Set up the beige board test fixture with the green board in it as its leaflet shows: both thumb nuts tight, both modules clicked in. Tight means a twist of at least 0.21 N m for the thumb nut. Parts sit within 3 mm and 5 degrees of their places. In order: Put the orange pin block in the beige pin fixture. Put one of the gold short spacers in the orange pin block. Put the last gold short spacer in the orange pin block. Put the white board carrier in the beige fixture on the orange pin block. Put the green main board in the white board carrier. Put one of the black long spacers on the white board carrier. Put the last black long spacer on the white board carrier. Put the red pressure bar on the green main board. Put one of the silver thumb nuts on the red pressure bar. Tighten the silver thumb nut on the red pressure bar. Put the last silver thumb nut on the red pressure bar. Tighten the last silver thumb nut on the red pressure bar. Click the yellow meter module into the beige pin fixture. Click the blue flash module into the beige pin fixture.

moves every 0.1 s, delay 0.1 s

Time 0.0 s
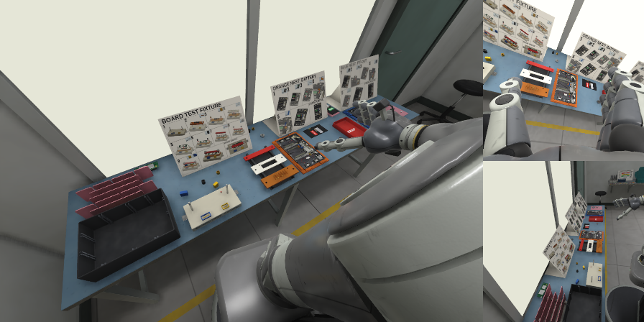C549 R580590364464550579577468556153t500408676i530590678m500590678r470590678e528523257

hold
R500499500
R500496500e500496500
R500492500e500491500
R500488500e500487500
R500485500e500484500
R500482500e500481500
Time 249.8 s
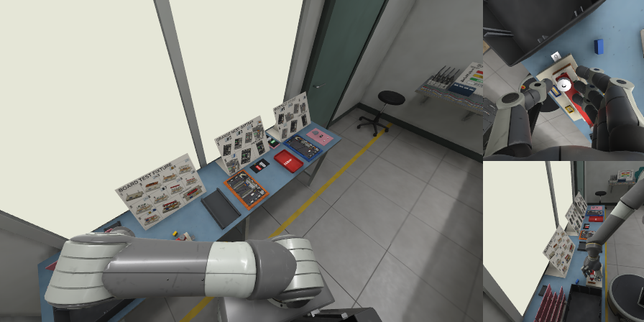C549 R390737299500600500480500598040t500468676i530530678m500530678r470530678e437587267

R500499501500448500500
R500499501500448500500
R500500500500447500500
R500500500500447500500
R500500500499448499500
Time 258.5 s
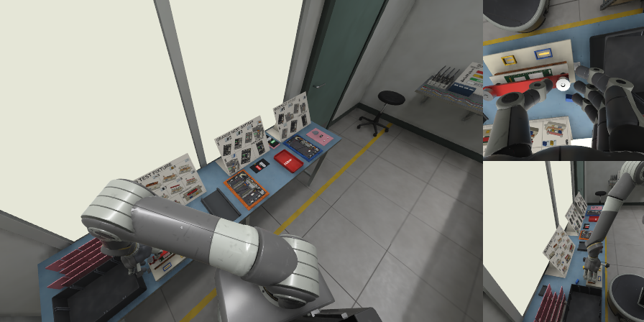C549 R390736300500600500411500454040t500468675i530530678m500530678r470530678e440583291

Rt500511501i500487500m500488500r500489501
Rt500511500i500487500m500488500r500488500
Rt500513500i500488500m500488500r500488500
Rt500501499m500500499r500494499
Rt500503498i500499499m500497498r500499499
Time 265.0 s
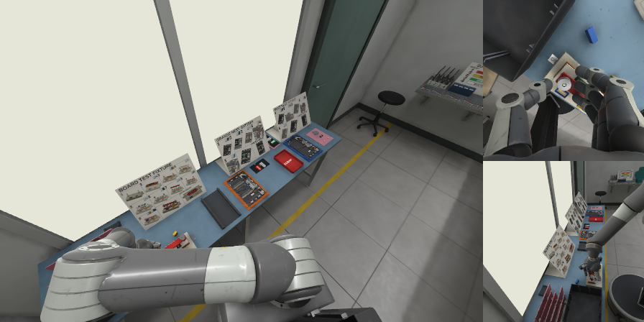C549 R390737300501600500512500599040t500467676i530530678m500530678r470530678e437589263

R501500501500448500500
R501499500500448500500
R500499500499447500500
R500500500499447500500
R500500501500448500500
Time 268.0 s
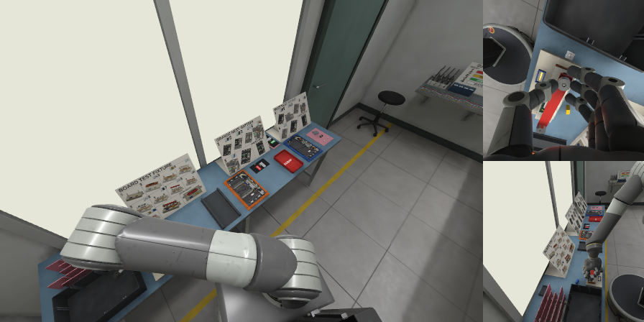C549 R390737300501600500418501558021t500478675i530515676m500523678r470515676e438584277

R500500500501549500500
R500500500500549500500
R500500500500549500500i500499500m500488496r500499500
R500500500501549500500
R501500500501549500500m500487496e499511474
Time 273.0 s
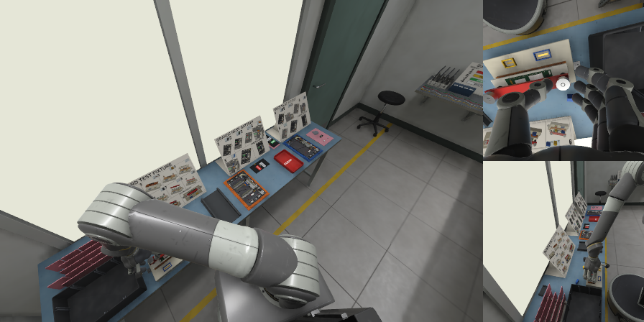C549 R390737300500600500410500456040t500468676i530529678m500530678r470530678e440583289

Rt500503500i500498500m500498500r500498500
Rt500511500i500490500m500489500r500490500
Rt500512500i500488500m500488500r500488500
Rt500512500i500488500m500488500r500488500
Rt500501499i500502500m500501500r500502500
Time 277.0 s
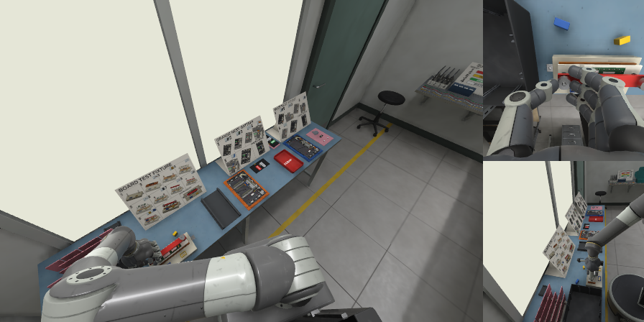C549 R390736300500600500582500557019t500479676i530517677m500522678r470517677e437594252

R500502499500529500500
R500502499500529500500
R501502500500529500500
R501502501500529500500
R501502501500529500500e500513488
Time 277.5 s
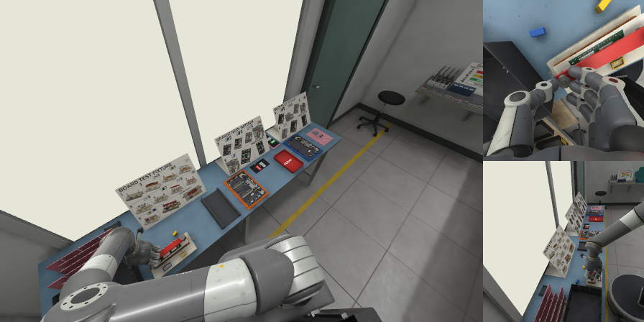C549 R389736299500600500600500504018t500479676i530517677m500521678r470517677e437599247

R501502500500528500500
R501502500500528499500
R500502500500529499500
R501502501500529500500
R502502501500529500500
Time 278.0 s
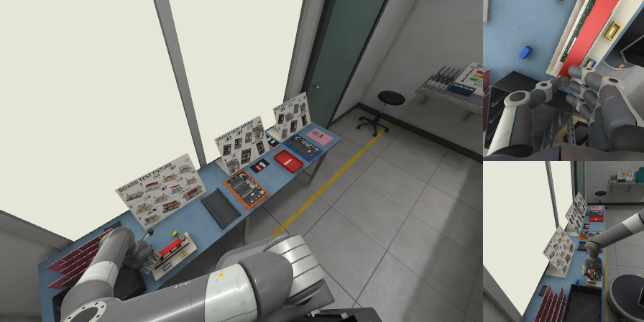C549 R389736299500600500587499451017t500479676i530517677m500520677r470517677e438604241

R503502502501529499500
R503503502500528499500t500503499m500498500
R503503501500519500500
Rm500497500
hold
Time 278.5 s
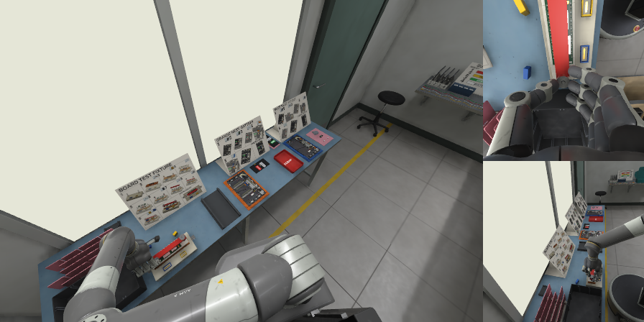C549 R389736299500600500553500415016t500480675i530517677m500519677r470517677e439608237

hold
R500500500500500500500
hold
hold
hold
R500500500
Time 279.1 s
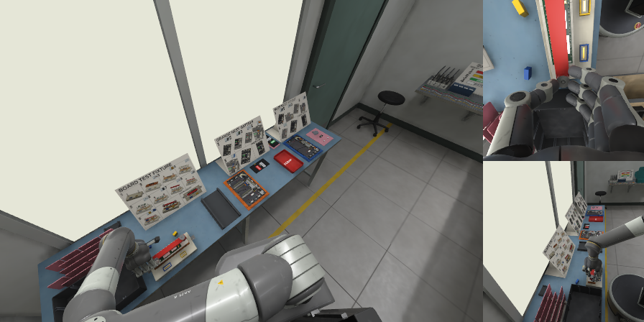C549 R389736299500600500552500415015t500480675i530517677m500519678r470517677e439608237

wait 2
Ri500499500m500497499
hold
R501502501t500501500i500499500m500499500
R502503501500500499500t500499500i500501500m500501500
R502503501t500498500i500503500m500502500r500502500
Rt500496500i500505500m500504500r500504500
Rt500495500i500505500m500505500r500505500
Rt500488501i500510501m500511501r500510501
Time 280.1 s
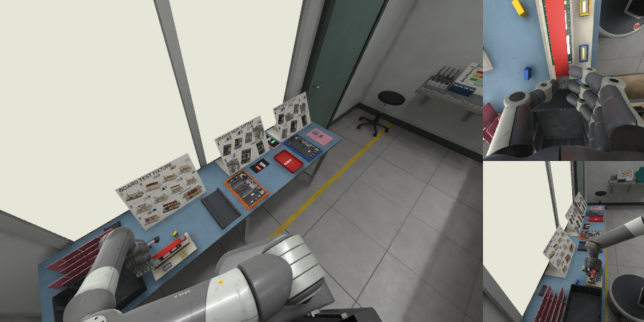C549 R389736300500600500552500415018t500479675i530519677m500520678r470519677e439608237

Rt500487501i500509501r500509501
Rm500506500
Rt500497500m500502500
Ri500502500r500502500
hold
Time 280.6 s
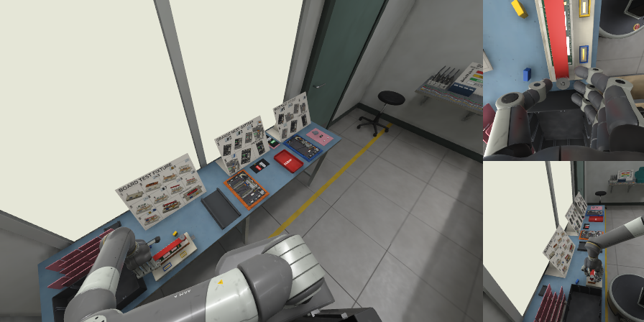C549 R390737300501600500552500415040t500467676i530529678m500530678r470530678e439609237

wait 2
R500500500500498500500
R500499500500487500500
R501498500500473500500
R501497500499467500500
R500497500499466500500
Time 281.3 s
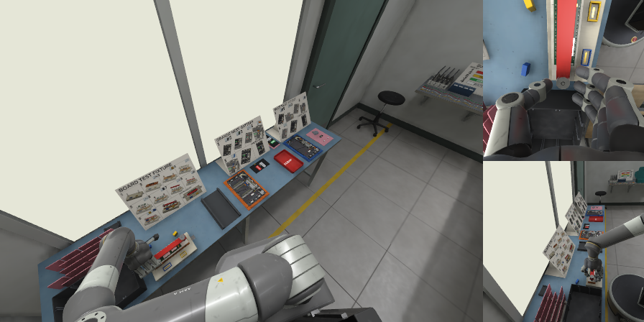C549 R390736300501600500569500428040t500467676i530530678m500530678r470530678e438606239

R500497500500466500500
R500497500500466500500e500489507
R500498500500467500500
R500499500500468500500
R500499500500480500500
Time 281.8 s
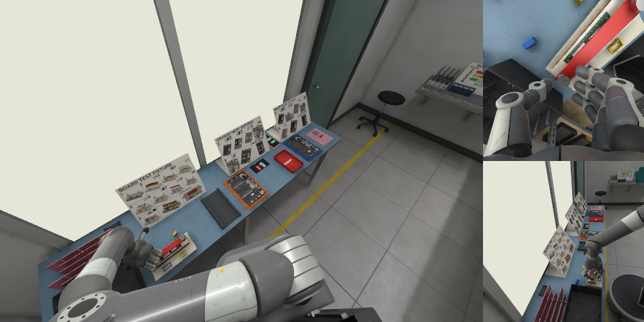C549 R390735300501600500599499486040t500467676i530530678m500530678r470530678e438599244

R500499500500493500500
hold
hold
hold
Rt500493503i500512503m500507502r500512503
Rt500475506i500543503m500526505r500530505
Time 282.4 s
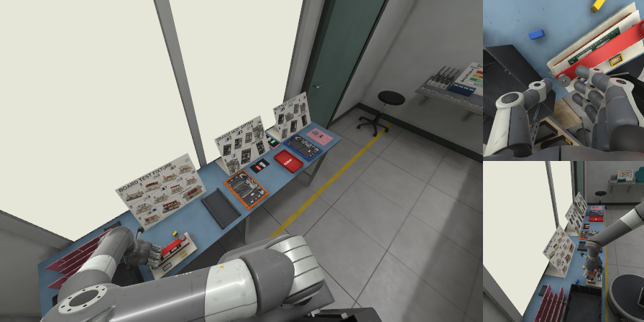C549 R390735299501600500600499505040t500467676i530530678m500530678r470530678e438597246

Rt500456504i500565496m500545503r500568494
Rt500452499i500568483m500548498r500577479
Rt500465496i500547481m500535495r500558475
Ri500524486
Rt500488496i500514490r500511491
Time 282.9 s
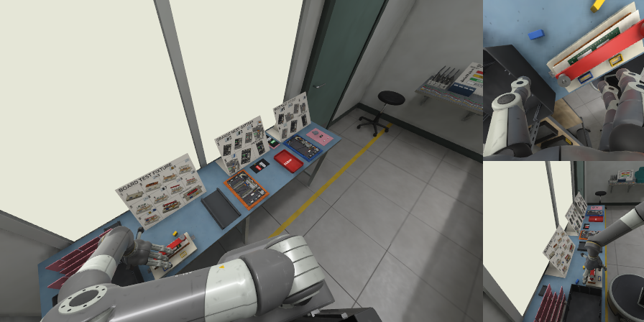C549 R390735299501600500600499505143t500418680i530609669m500584680r470613666e438598246

Rt500493497i500510492r500505496
Rt500499498m500497499
Rt500510499m500488499
Rt500510499
Rt500510499m500490499
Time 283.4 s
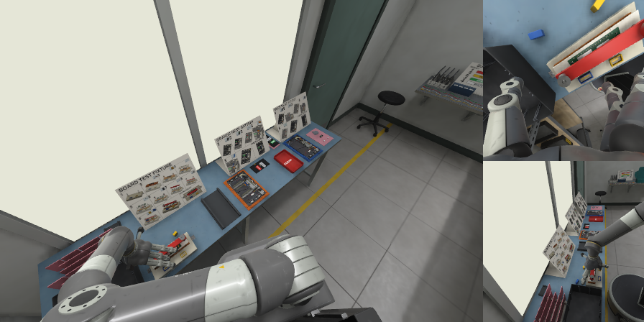C549 R390735299501600500600499505149t500412677i530624657m500584679r470625657e438598246

Rt500508499m500489500
Rt500508500m500488500
Rt500507500m500488500
Rt500507500m500488500
Rt500507500m500488500
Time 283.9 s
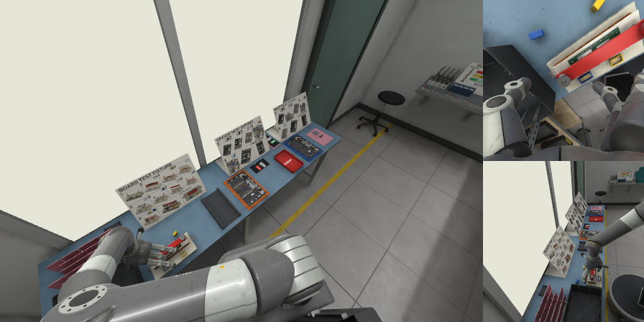C549 R390735299501600500600499505117t500426676i530624657m500566678r470625657e438598246

Rt500508499m500488500
Rt500508500m500488500
Rt500509500m500488494
Rt500509500m500488489
Rt500510500m500487484
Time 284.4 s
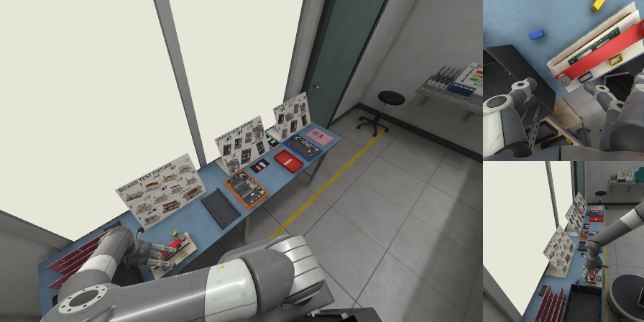C549 R390735299501600500600499505087t500437676i530624657m500547676r470625657e438598246

Rt500510500m500489488
Rt500510499m500497493
Rt500511492m500497498
Rt500512487
Rt500512484m500497500
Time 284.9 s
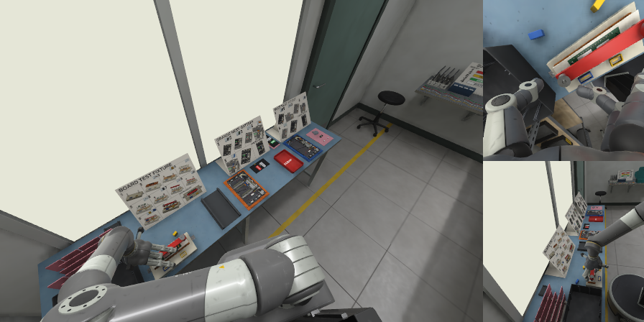C549 R390735299501600500600499505058t500452674i530624657m500533660r470625657e438598246

Rt500511491m500499500
Rt500502501i500498502m500495498r500498502
Rt500497502i500500499m500499500r500501500
Rt500499497
Rt500502496m500502501
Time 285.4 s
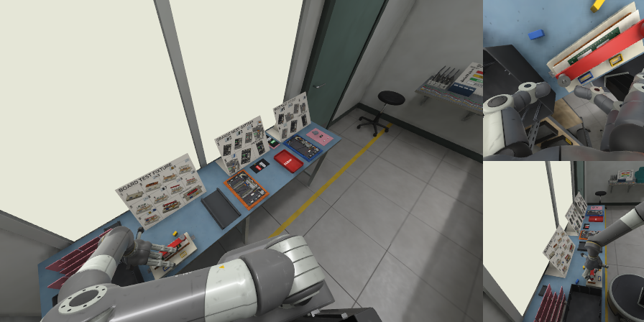C549 R390735299501600500600499505041t500464662i530624658m500528659r470624657e438598246

Rt500504497
hold
Rt500499500i500505496m500497499r500500499
Rt500502500i500503497m500501500r500501499
Ri500503497m500501500r500502498
Ri500505496r500503497
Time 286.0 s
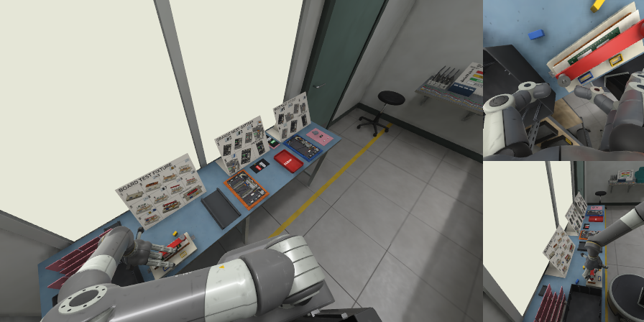C549 R390735299501600500600499505040t500466658i530620661m500529660r470622660e438598246

Ri500505496r500504497
hold
Ri500503497r500502498
hold
hold
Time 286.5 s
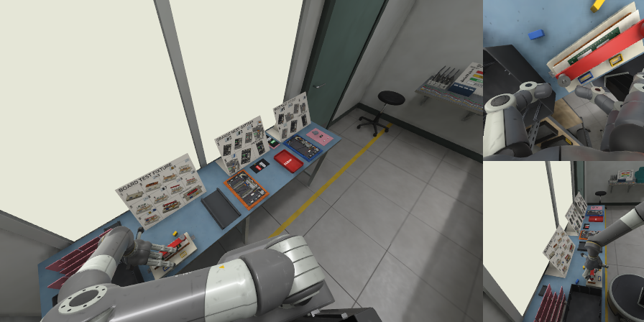C549 R390735299501600500600499505039t500468658i530624658m500530660r470625657e438598246

hold
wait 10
R501508501
R501516501500500501500
R500518501
R500514501
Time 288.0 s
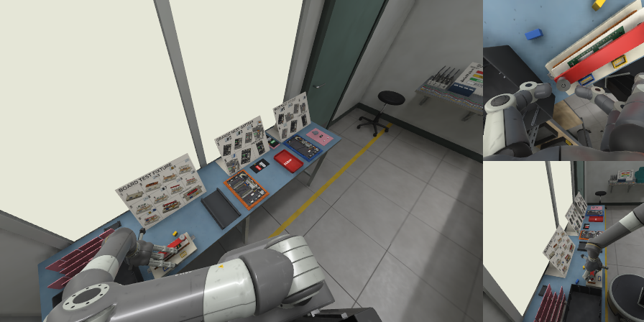C549 R390739300500600500600500505039t500468658i530624657m500530660r470625657e437600247

R501508500
hold
hold
Rt500504499m500496500
Rt500512499m500488500
Rt500512500
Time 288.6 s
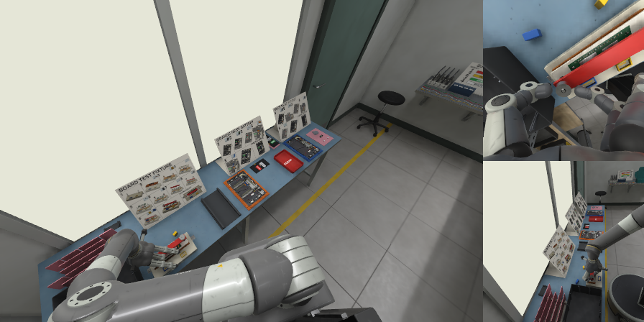C549 R390742300500600500600500505035t500470658i530624657m500528660r470625657e436603248

Rt500510500m500494500
Rt500498499i500499501m500496498r500499501
Rt500504495i500494505m500484491r500494505
Rt500512491i500493506m500473483r500493506
Rt500515491i500492506m500473483r500492506
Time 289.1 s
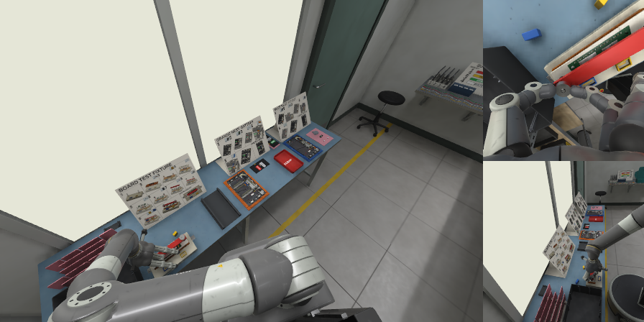C549 R390742300500600500600500505021t500476657i530621660m500520659r470621660e436602248

R499499500t500518491i500492506m500471483r500492506
Ri500492506r500492506
Ri500492505r500492505
Ri500492505r500492505
Ri500492505r500492505
